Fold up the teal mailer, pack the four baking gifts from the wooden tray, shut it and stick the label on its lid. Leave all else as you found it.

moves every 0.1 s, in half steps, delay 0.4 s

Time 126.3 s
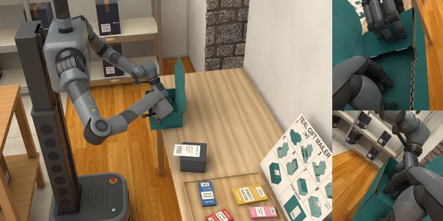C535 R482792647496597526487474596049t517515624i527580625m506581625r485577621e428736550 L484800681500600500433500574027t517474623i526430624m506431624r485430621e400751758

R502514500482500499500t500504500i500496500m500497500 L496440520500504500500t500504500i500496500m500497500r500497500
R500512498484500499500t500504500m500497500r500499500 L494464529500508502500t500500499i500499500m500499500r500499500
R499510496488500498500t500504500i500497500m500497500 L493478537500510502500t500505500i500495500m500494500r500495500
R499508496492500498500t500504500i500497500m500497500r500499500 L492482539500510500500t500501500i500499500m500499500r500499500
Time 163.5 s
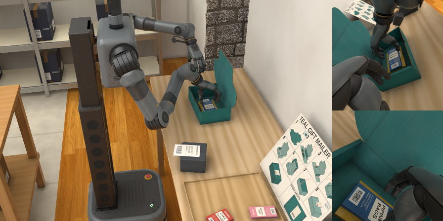C535 R548789683507599489598495518061t517509624i527585625m506587625r484584621e483762604 L531771732500600500453500588072t517498624i528409625m506409625r483409621e439721789

hold
hold
hold
R500494490500502500500
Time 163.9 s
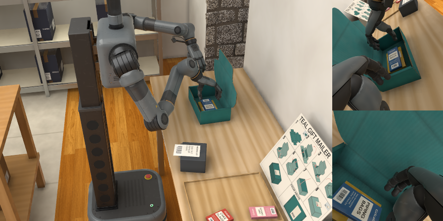C535 R548781677507599490599494513068t517505623i527589625m506589625r484589621e482762601 L530771732500600500453500588072t517498624i528409625m506409625r483409621e439721789

R499490482500504498500
R498488477500506498500
R499488471500508500500m500501500
R503488442502516498500
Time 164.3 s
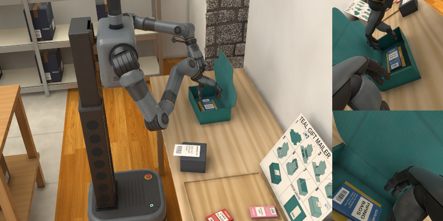C535 R548782677507599490599494513068t517505623i527589625m506589625r484589621e482762601 L530771732500600500453500588072t517498624i528409625m506409625r483409621e439721789

R509490410505524497500
R514492395505528497500e466498445
R516496393503528496500t500499500i500501500r500501500e466496445
R517500391503528494500e463496450
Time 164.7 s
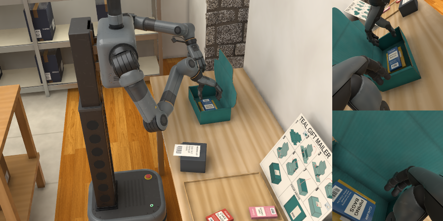C535 R548779673507599490599493509068t517505623i527589625m506589625r484589621e481762599 L530771732500600500453500588072t517498624i528409625m506409625r483409621e439721789

R518502394503528494500e462494454
R518500394503528496500e463492460
R518500394505530497500m500501500e466490465
R520500394505530497500e470490468
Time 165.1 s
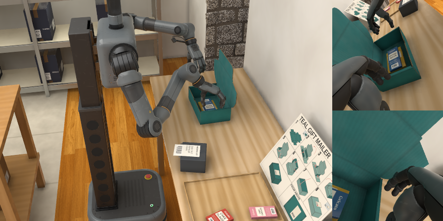C535 R551777652508599492599491489068t517504623i527589625m506589625r484589621e474762588 L530771732500600500453500588072t517498624i528409625m506409625r483409621e439721789

R524500395503528494500e475492473
R526502395503528494500e478492477
R526502395503528496500t500499500i500501500r500501500e483492481
R526500395503528496500e489492484
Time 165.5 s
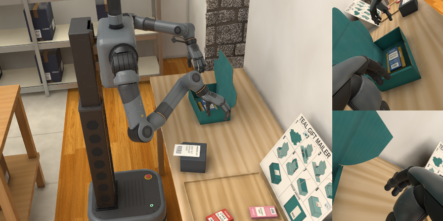C535 R555777628510599494594489468069t517504623i527589625m506590625r484590621e465760578 L531771732500600500453500588072t517498624i528409625m506409625r483409621e439721789

R526500397503530494500e492492486
R526498397503530494500
R526500395503528494500m500501500
R526500395503528494500
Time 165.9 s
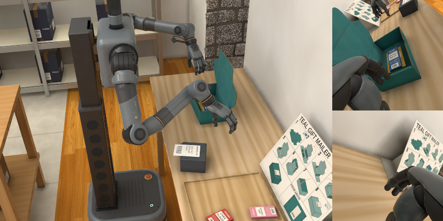C535 R561778606512599495585488448070t517504623i527590625m506590625r484590621e460758573 L531771732500600500453500588072t517498624i528409625m506409625r483409621e439721789

R526500395505528497500e512492490
R526500397505528497500e519490487
R526502397503528494500t500499500i500501500r500501500e522490490
R526506395503530494500e524490492
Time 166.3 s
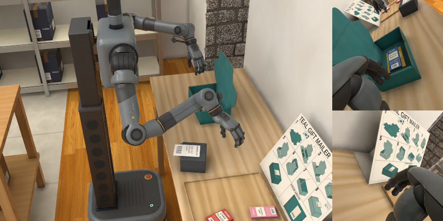C535 R566778583514599496571487431071t517503623i528590625m506590625r483591621e459757571 L531771732500600500453500588072t517498624i528409625m506409625r483409621e439721789

R526508395503530494500
R526512397503528494500
R526514397503528496500m500501500
R526514397503528496500
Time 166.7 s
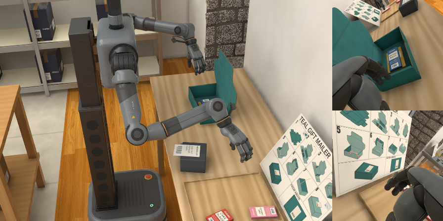C535 R573778557516599496552488415072t517503623i528591625m506591625r483591621e465755568 L531771732500600500453500588072t517498624i528409625m506409625r483409621e439721789

R526514395503528494500e548474493
R526514397503528494500e552470492
R525514399503528494500t500499500i500501500r500501500e560466495
R524514409503526496500e561462500
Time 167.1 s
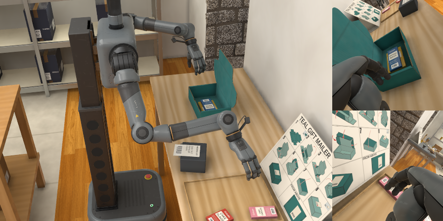C535 R578780538518598496535490407072t517502623i528591625m506591625r483591621e471753568 L531771732500600500453500588072t517498624i528409625m506409625r483409621e439721789

R521510425501522496500
R513504456
R505500483498504498500
hold
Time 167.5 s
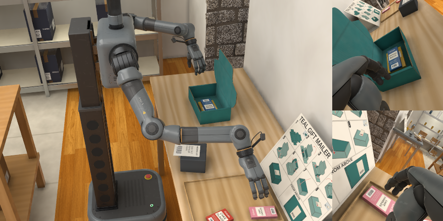C535 R583784515520598496514493401073t517502623i528591625m506592625r483592621e483746567 L530771732500600500453500588072t517498624i528409625m506409625r483409621e439721789

R500498500
R500500500
hold
hold
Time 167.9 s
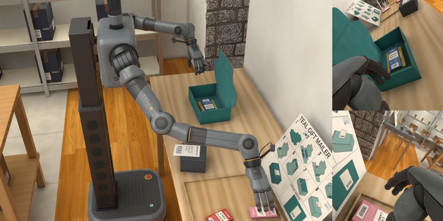C535 R586785504521598495504494400074t517501623i528592625m506592625r483592621e491741567 L531771732500600500453500588072t517498624i528409625m506409625r483409621e439721789

hold
hold
R500498502
hold
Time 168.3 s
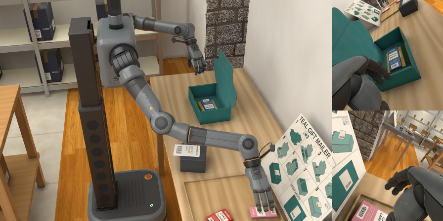C535 R586785504521597494504493400074t517501623i528592625m506592625r483592621e491741567 L531771732500600500453500588072t517498624i528409625m506409625r483409621e439721789

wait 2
R498514500500500502500t500502500i500498500m500499500r500498500
R498530498501502504500t500504500i500497500m500497500r500497500
R498548498501502506500i500498500m500499500r500496500
R497558495500500508500t500509500i500495500m500497500r500496500
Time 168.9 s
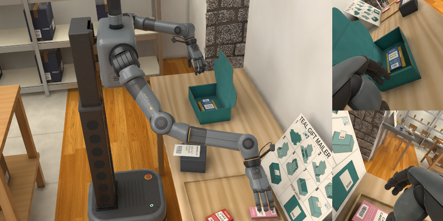C535 R586785504522597494504493400074t517501623i528592625m506592625r483592621e491741567 L531771732500600500453500588072t517498624i528409625m506409625r483409621e439721789

R497558495t500501500i500499500m500499500
R498548498500500502500t500507500i500496500m500497500
R500530500t500498500i500499500
R500514500
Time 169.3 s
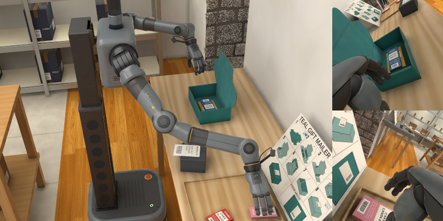C535 R586795504517598495503494400066t517507623i527588625m506590625r484588621e494740570 L531771732500600500453500588072t517498624i528409625m506409625r483409621e439721789

hold
hold
Rt500502500i500497500m500497500r500497500
Rt500508500i499491500m500492500r501492500
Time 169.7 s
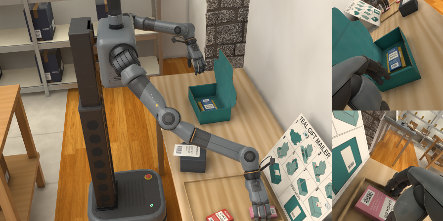C535 R586801503516599495504494400060t516510623i527586625m506587625r484587621e497739572 L530771732500600500453500588072t517498624i528409625m506409625r483409621e439721789

Rt500512500i499488500m500488500r501488500
Rt500512500i499488500m500488500r501488500
Rt501499500i500498500m500488500r501488500
Rt501507499i500498499m500500499r500499500
Rt501517499i500495499m500501499r500499499
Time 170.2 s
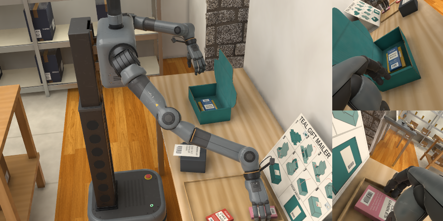C535 R586801503516599495504494400056t516510623i527582625m506583625r484583621e498739572 L530771732500600500453500588072t517498624i528409625m506409625r483409621e439721789

Rt501525497i499491499m500500499r500499499
R498508500t501523497i499491499m500497499r500498500
Rt501523497i499487498m500494499r500498500
hold
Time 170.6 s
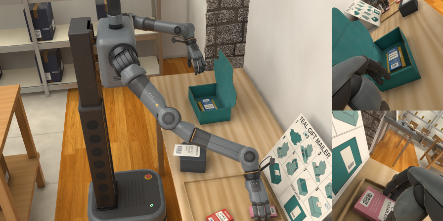C535 R586801503516599495504494400049t517510623i526575625m506574625r485573622e498739572 L530771732500600500453500588072t517498624i528409625m506409625r483409621e439721789

Rr500497499
hold
R498506498
R498494500
